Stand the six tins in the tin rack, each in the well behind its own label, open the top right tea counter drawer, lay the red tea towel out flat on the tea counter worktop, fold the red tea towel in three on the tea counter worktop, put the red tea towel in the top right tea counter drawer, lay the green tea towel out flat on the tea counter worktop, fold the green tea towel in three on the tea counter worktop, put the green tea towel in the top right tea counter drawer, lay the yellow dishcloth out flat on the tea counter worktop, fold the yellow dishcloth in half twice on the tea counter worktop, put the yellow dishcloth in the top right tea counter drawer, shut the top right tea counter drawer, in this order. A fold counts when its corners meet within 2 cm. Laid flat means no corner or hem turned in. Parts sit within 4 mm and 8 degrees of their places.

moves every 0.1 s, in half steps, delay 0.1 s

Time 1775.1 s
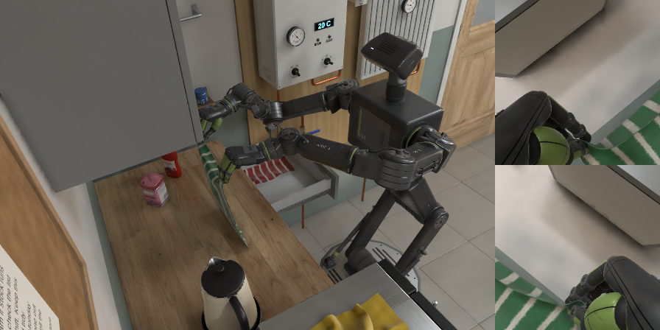C539 R441683515450576458443434451000t516547622i522555626m503552624r488549622l472551609e505713597 L462682469436576486574565517000t515457625i524447627m502454625r487453622l472451609e578667441

R480458490493500507500 L481456488496500510500
R486466492496502507500 L487466490497500508500
R496480495t502520490 L496482495
R503492499499500502500
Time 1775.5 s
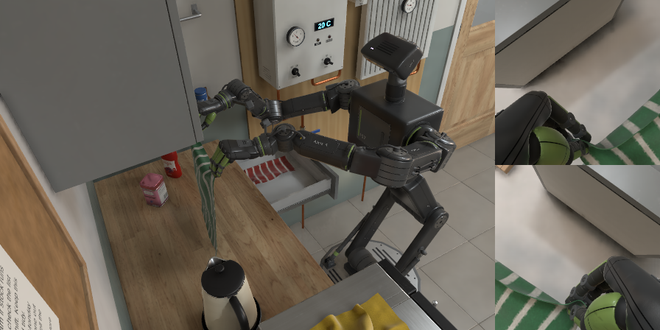C539 R437677513447572455445431453000t516547622i522555626m503552624r488549622l472551609e504710594 L458676467432572485570569515000t515457625i524447627m502454625r487453622l472451609e577666443

hold
hold
hold
hold
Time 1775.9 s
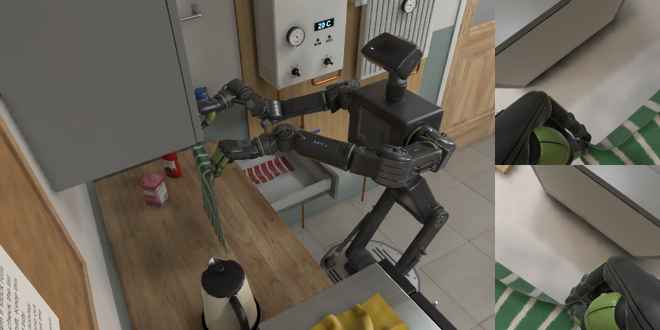C539 R437677513447572455445430453000t516547622i522555626m503553624r488549622l472551609e504710594 L458676467432572485570570515000t515457625i524447627m502454625r487453622l472451609e577666443

hold
hold
hold
hold
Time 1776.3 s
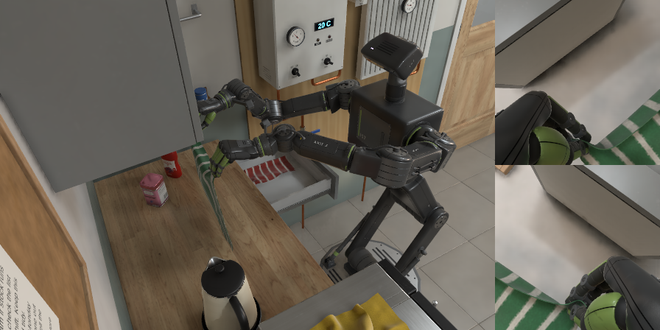C539 R437677513447572455445430453000t516547622i522555626m503553624r488549622l472551609e504710594 L458676467432572485570570515000t515457625i524447627m502454625r487453622l472451609e577666443

hold
hold
hold
hold
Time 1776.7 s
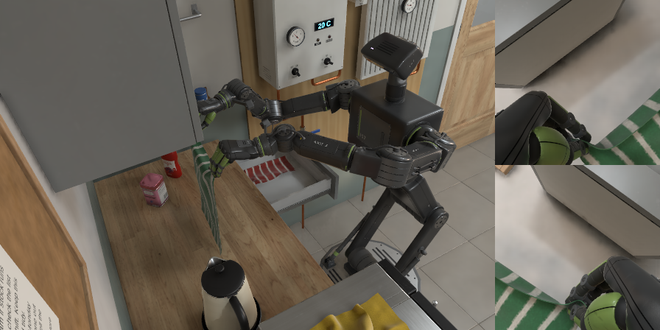C539 R437677513447572455445430453000t516547622i522555626m503553624r488549622l472551609e504710594 L458676467432572485570570515000t515457625i524447627m502454625r487453622l472451609e577666443

hold
hold
hold
hold
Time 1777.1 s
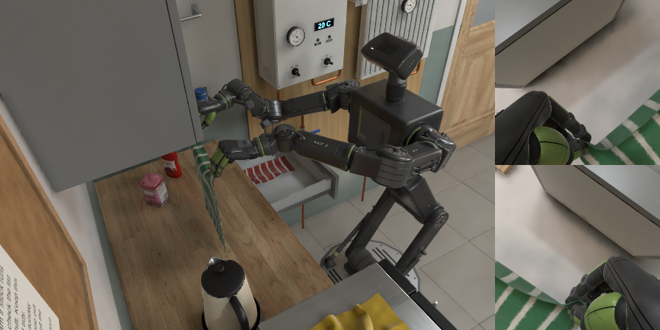C539 R437677513447572455445430453000t516547622i522555626m503553624r488549622l472551609e504710594 L458676467432572485570570515000t515457625i524447627m502454625r487453622l472451609e577666443

hold
hold
hold
hold
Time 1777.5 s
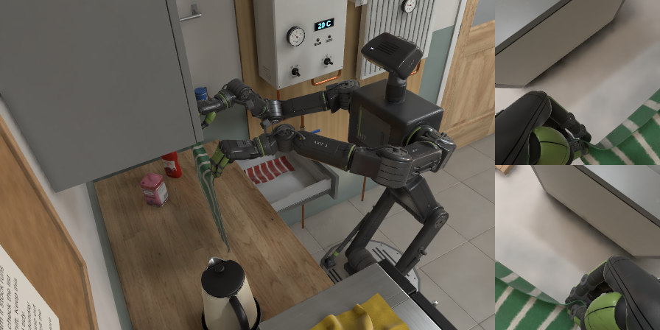C539 R437677513447572455445430453000t516547622i522555626m503553624r488549622l472551609e504710594 L458676467432572485570570515000t515457625i524447627m502454625r487453622l472451609e577666443

hold
hold
hold
hold
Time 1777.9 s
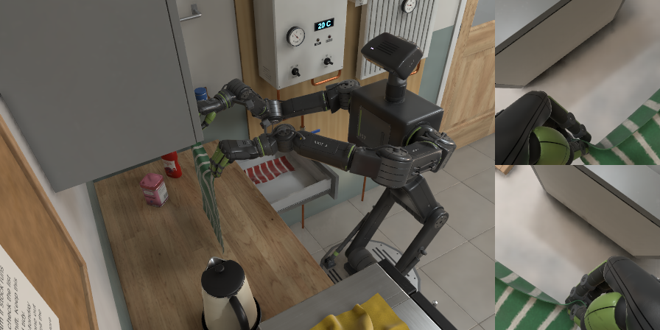C539 R437677513447572455445430453000t516547622i522555626m503553624r488549622l472551609e504710594 L458676467432572485570570515000t515457625i524447627m502454625r487453622l472451609e577666443

hold
hold
hold
Re502510482
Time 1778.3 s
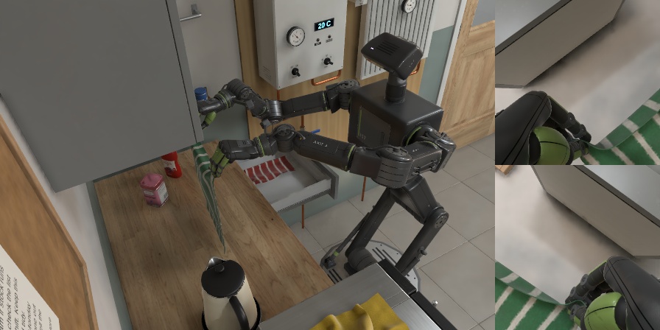C539 R437677513447572455445430453000t516547622i522555626m503553624r488549622l472551609e504710594 L458676467432572485570570515000t515457625i524447627m502454625r487453622l472451609e577666443

Re504520467
R503500499
hold
hold
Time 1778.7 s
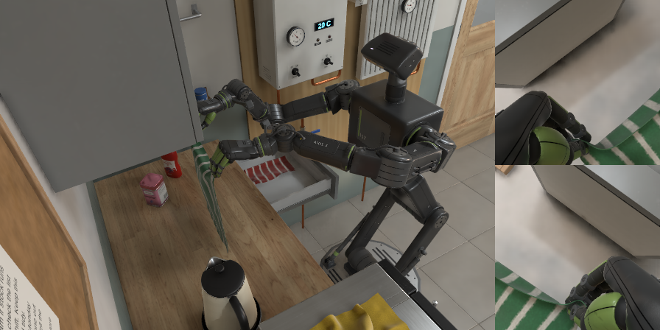C539 R437677513447572455445430453000t516547622i522555626m503553624r488549622l472551609e505713590 L458676467432572485570570515000t515457625i524447627m502454625r487453622l472451609e577667443

L503496502
hold
hold
hold
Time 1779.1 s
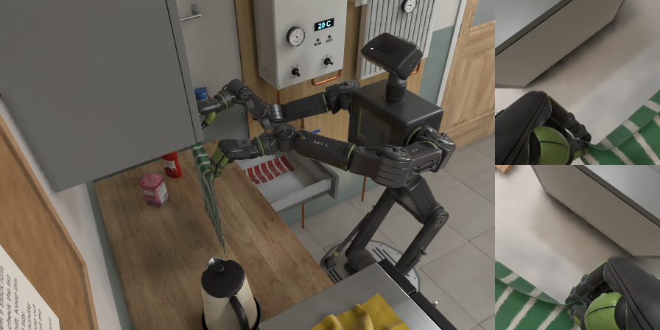C539 R437677513447572455445430453000t516547622i522555626m503553624r488549622l472551609e505713590 L458676467432572485570570515000t515457625i524447627m502454625r487453622l472451609e577666443

R503510499501500498500 L500510500501498498500
R503522499503500495500 L500522500500498496500e492504505
R506528501503500495500 L507528504501500494500e497504501
R516526505503500495500 L516526508e500504496
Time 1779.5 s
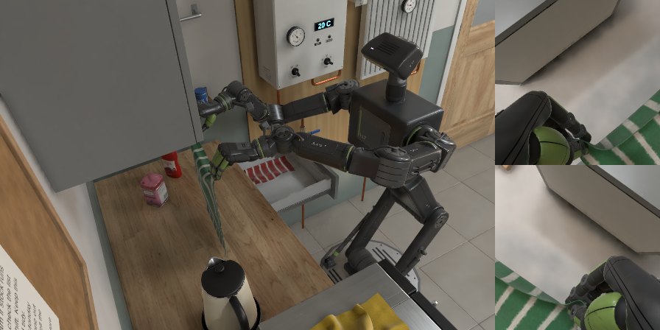C539 R437681513449574456444433452000t516547622i522555626m503553624r488549622l472551609e505714591 L458680467434574485572567516000t515457625i524447627m502454625r487453622l472451609e577667443

R522524509503500495500 L522524509501500494500e504506493
R526516511505500496500 L526518511501500494500e503502495
R528516512505500496500 L528514512501500494500
R529512514505500496500 L529510514501500494500
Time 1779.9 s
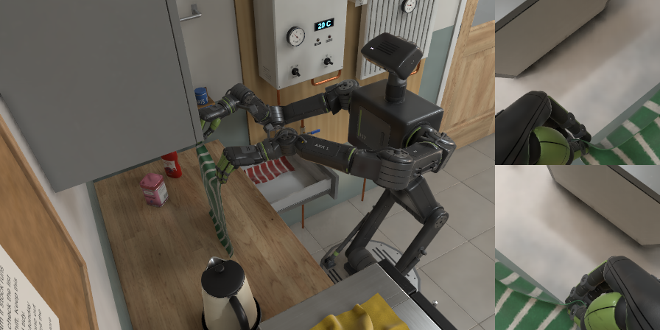C539 R442686515451577459441436450000t516547622i522555626m503553624r488549622l472551609e506718594 L463685470437577486575564517000t515457625i524447627m502454625r487453622l472451609e579667441

R529510514504500493500 L531510515503500492500
R531510515504500493500 L531510515503500492500
R532510513505500496500 L529512514501500494500
R530512512505500496500 L529512514501500494500
